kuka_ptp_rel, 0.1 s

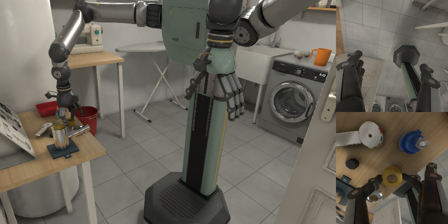R joints 94 51 -125 93 -58 1 -88, 514 -362 35, 0 0 -100, -78 -62 0, 39, tips 0 -29 144, 23 84 143, 0 28 146, -23 78 145. L joints 153 55 -141 124 -77 29 -123, 422 331 332, 0 0 -100, 0 -100 0, 126, tips 0 76 145, 23 -74 147, 0 -74 147, -23 -74 147. Torso joints 779. Base. Camera 913 622 573, -67 -60 -44, -68 73 5

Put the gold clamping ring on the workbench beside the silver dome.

R: PTP_REL {A1 -0.49, A2 -0.26, A3 -0.02, A4 -0.39, A5 0.36, A6 -0.16, A7 0.24}
R: GRIP(24.7)
